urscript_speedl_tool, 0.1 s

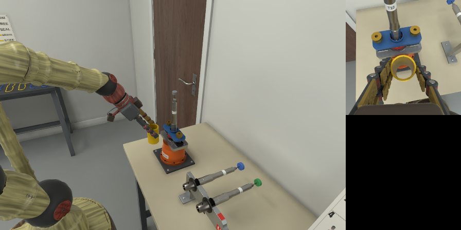R -79 487 693, 55 82 17, 30 0 -95, 47. Camera 1506, 1 51 86, 100 -2 0

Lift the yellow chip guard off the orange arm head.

speedl(in_tool([-0.177, 0.005, 0.182, -0.04, 0.03, 0.10]), a=5)
rq_move(186)
